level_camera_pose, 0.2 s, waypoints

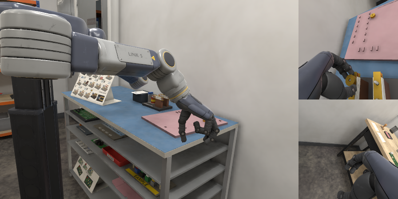R 144 253 553, 0 100 0, 100 0 -3, 49, tips 15 14 125, 24 79 126, 6 78 125, -10 40 66, -21 40 60. L 137 315 1420, 2 100 -1, -95 2 32, 19, tips 16 -29 124, 24 -64 126, 6 -64 126, -9 -40 58, -21 -40 52. Base. Camera 428, 1 25 97, 100 -4 0
R536563388500600500600500497049t500500500i500500500m500500500r500500500l500500500 L534579605502600499405502532019t500500500i500500500m500500500r500500500l500500500 B500500500

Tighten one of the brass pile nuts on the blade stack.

R536563388501600500600499497049m500499500l499500499 L534579605501600501409502459032t501508500i500491499m500492500r500501503l500500503
